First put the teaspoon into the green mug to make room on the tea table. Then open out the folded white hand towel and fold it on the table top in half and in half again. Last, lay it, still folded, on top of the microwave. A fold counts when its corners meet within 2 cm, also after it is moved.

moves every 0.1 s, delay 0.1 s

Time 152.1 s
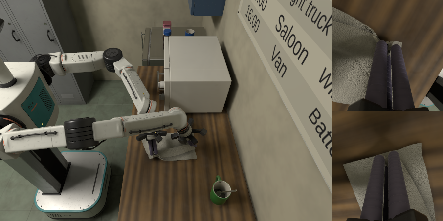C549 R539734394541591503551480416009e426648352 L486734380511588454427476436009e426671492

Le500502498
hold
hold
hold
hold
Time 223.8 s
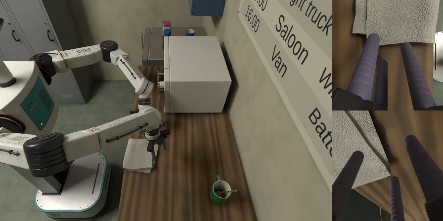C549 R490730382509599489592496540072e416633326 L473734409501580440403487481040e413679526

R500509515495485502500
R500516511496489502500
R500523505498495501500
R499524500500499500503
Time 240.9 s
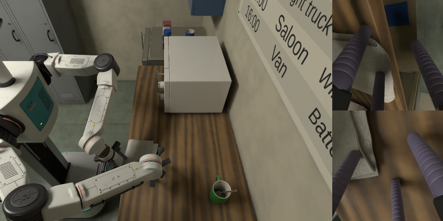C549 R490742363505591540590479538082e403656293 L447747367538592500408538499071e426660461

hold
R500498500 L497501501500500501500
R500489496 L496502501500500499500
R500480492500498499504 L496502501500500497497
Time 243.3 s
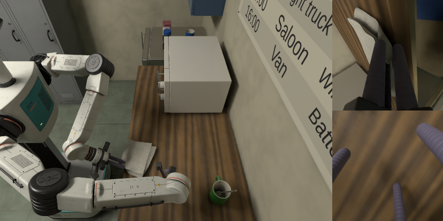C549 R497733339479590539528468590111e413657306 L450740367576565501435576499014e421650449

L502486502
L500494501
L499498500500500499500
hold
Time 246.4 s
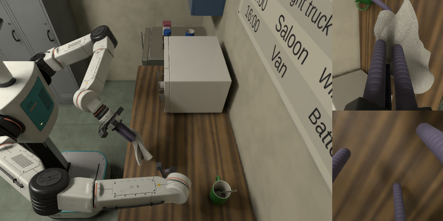C549 R497733339479590539528468590111e413657306 L467690373570565470428563470013e421638489

hold
hold
hold
hold
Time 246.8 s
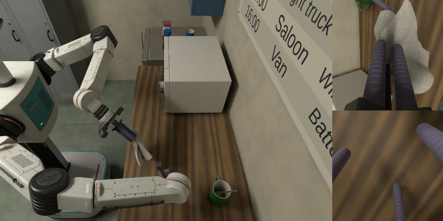C549 R497733339479590539528468590111e413657306 L467691373570565470428563470013e421638489

hold
hold
hold
hold
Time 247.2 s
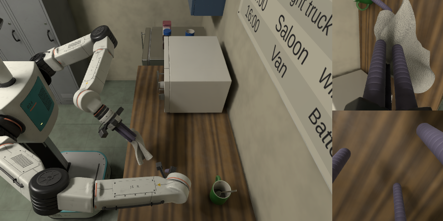C549 R497733339479590539528468590111e413657306 L467691373570565470428563470013e421638489

hold
hold
hold
hold
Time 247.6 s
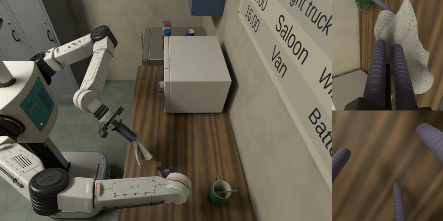C549 R497733339479590539528468590111e413657306 L467691373570565470428563470013e421638489

hold
hold
hold
hold
hold
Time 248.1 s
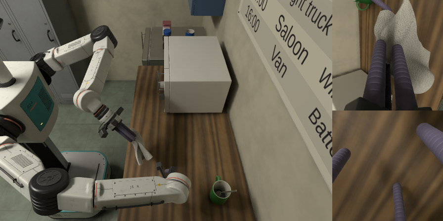C549 R497733339479590539528468590111e413657306 L467691373570565470428563470013e421638489

hold
R498487501501503502491
R497474500502506505476
R495462499504508507500
R494455499505510508477
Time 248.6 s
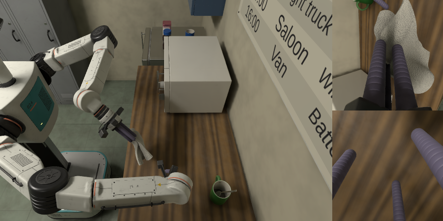C549 R496723339476587544538467586087e413654306 L467691373570565470428563470013e421638489

R495452498504511509500
R495452500504510509485
R493454505505510509500
R490458509505510509494
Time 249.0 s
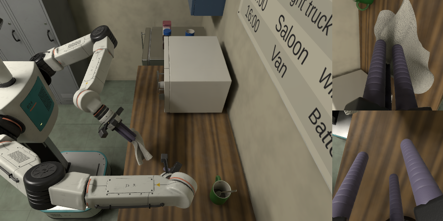C549 R495702339473580554556467576058e413648308 L467691373570565470428563470013e421638489

R486469517504508508500
R483480525503506506500
R482488528502505504500
R483494528502504503497
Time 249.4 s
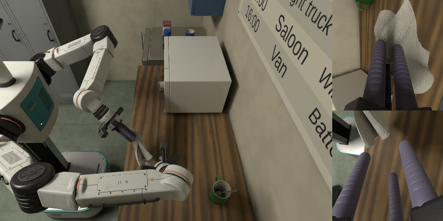C549 R488692348472575560567470568053e407644302 L467691373570565470428563470013e421638489

R486496524502503503500
R489497519502502502500
R493498511501501501500
hold
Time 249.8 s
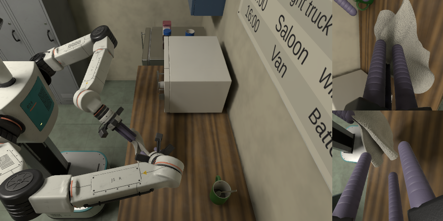C549 R484691356472572563570471565050e404644298 L467691373570565470428563470013e421638489

hold
hold
hold
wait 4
R496506507
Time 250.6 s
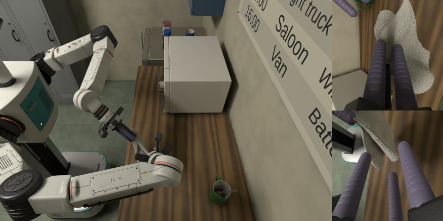C549 R484691356471572563570471565050e404644298 L467691373570565470428563470013e421638489

R494514514
R493517517
R493518517
R493517516
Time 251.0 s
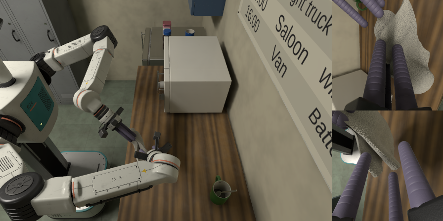C549 R482699362471572563570471566050e404647297 L467691373570565470428563470013e421638489

R492517515
R492515514
R493513514500500500497
R493513514
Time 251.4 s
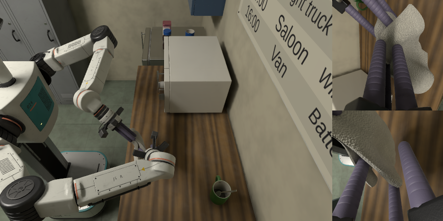C549 R479706368471572563570471565050e404650296 L467691373570565470428563470013e421638489

R493514514500500500496
R493512512
R494510510
R496506506
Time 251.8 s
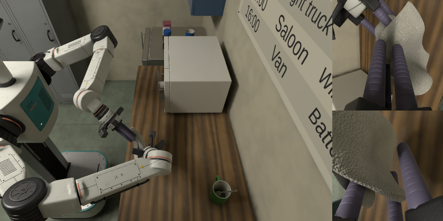C549 R476712373471572563570471566046e404652295 L467691373570565470428563470013e421638489

hold
hold
hold
hold
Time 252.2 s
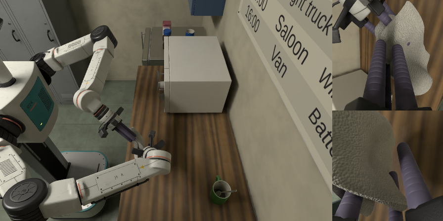C549 R476713373471572563570471565046e404652295 L467691373570565470428563470013e421638489

hold
hold
hold
hold
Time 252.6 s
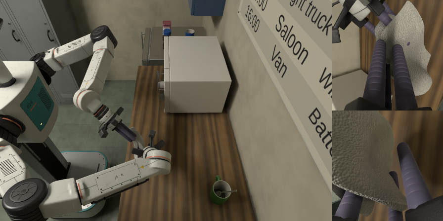C549 R476713373471572563570471565046e404652295 L467691373570565470428563470013e421638489

hold
hold
hold
hold
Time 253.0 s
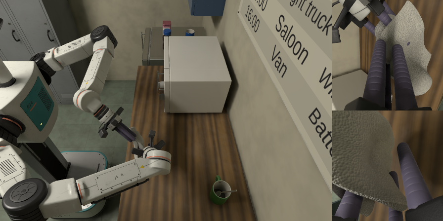C549 R476713373471572563570471565046e404652295 L467691373570565470428563470013e421638489

hold
hold
hold
R497499501500500500490
R496499500500500500490
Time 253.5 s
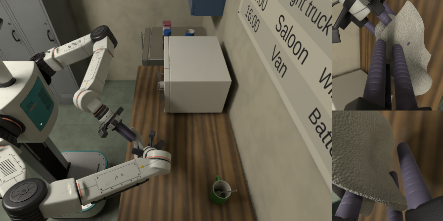C549 R476713373471572563570471565046e404652295 L467691373570565470428563470013e421638489

R496500499500500499490
R496500498
R497500499500500500490
R498500500500500500490
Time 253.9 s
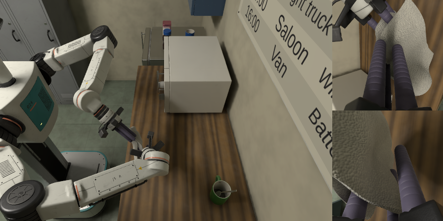C549 R475713372472572563570470565034e403652294 L467691373570565470428563470013e421638489

R498499501500500500490
R498498501500500499490
R497496504503498495490 L495500501501501503500
R496495507507496490490 L491502502502502506500
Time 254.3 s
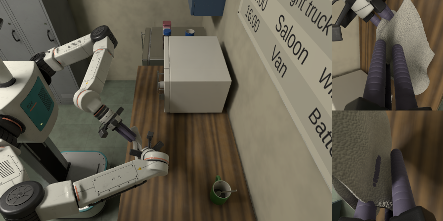C549 R474713373473572564568467566017e402653292 L466691373568567470427562471014e421638489

R495494509509496488491 L490502502503502507500
R495492510509495487492 L490503502503502508500
R495492510509495487492 L489503502503503508500
R495492510510495487493 L489503502504503508500
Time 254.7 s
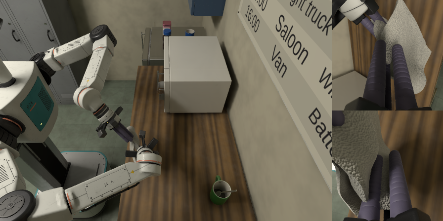C549 R473710377481567572555446564013e397656287 L462693373559575471420555477013e420637489

R495492509510495487493 L489503502504503508500e502504497
R495492509510495487494 L489503502504503508500
R494492509510495487500 L490503503504503509500
R494491510510495486500 L490502502503503508500
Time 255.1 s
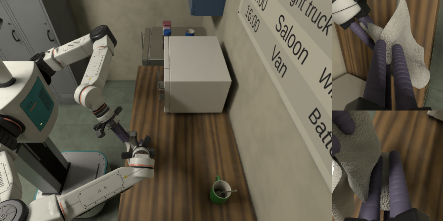C549 R471707380488558580537427558012e392660282 L458694374548584474412545483013e420637488

R494492510510495487500 L489502502503503508500
R495492509510495487500 L489503503504503508500
R495492509509496488500 L490502502503503507500
R495493507507497490500 L491501502502502506500
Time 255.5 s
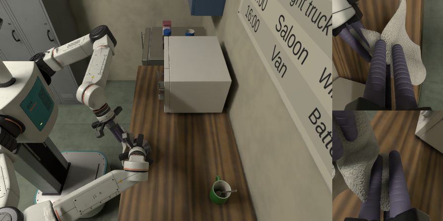C549 R469704384492548587517414549012e389665279 L454696374537590476407536489013e420637487

R496496505504498494500 L494500502502501504500
R498499502
hold
R499498501
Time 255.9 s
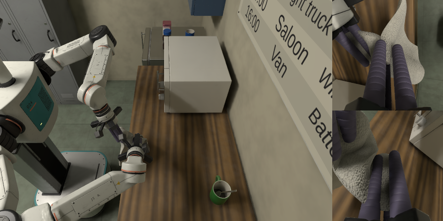C549 R468703385493545589512412546012e388666279 L453696374534591477406533491013e420636487

hold
hold
hold
R499499502
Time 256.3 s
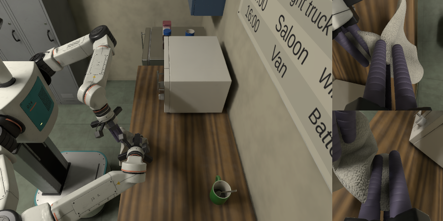C549 R468703385493545589512412546012e388666279 L453696374534591477406533490013e420636487

hold
hold
hold
hold
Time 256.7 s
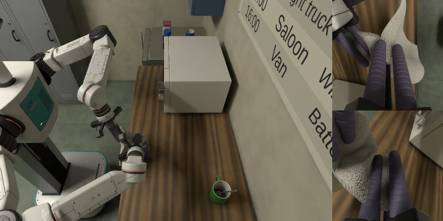C549 R468703385493545589512412546012e388666279 L453696374534591477406533490013e420636487

hold
hold
hold
hold
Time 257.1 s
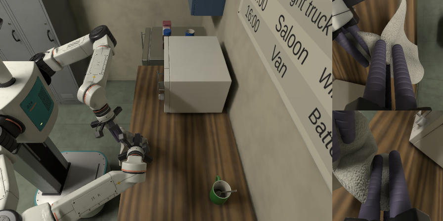C549 R468703385493545589512412546012e388666279 L453696374534591477406533490013e420636487

hold
R500508502501500497500 L500511501502501503500e505512495
R503517503502499495500 L502522501504502505500e507517491
R508521502502500495500 L507526500505502505500e507517488
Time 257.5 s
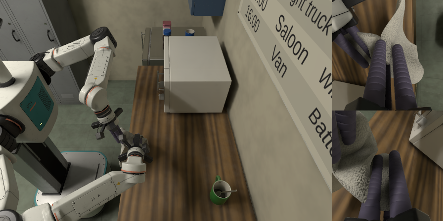C549 R469707386494544589509411545012e388668279 L453701374531593480405530493013e422640485

R513520500501500494500 L512524498504501505500e507517486
R517518496501500494500 L516521495e506517486
R520515494500500495500 L520518494e505517487
R521515493499500496500 L521516492500501500500e505518485
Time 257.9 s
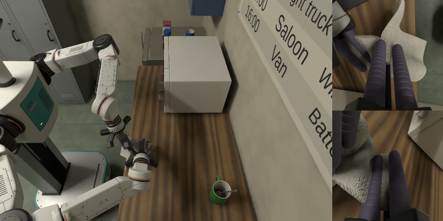C549 R477716384497543590502410543012e392672282 L461712372526595483403525495013e424646479

R521517493499500497500 L520517492501500500500e504517484
R519520492498501498500 L518519492e504518483
R517521491497501499500 L518520491501500499500e503519483
R516521492497500499500 L516521491e502518483
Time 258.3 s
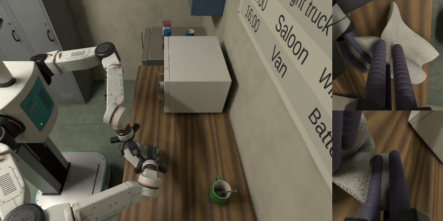C549 R486725380499546589500411546012e398674286 L470720368526595485403525495013e426653472

R515521492497500499500 L515521492501500500500e501518483
R513518493497500500500 L514518493e501517482
R510515494497500500500 L510515494501501499500
R505508497 L505507497
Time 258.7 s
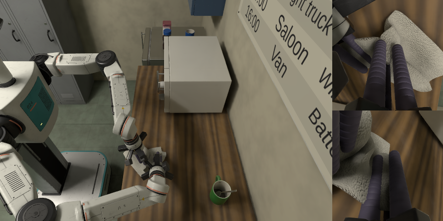C549 R493734376498549587500413549012e403677291 L477729364526596487403525496013e426660465

L500501500500500500500
hold
hold
hold
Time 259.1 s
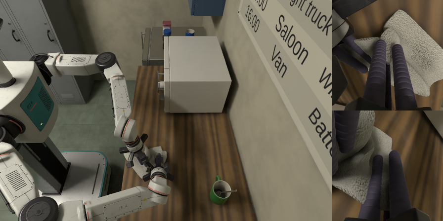C549 R493734376499550587499413550012e403677291 L477730364526596487403526495013e426660464

hold
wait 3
L499499501500500500519
hold
hold
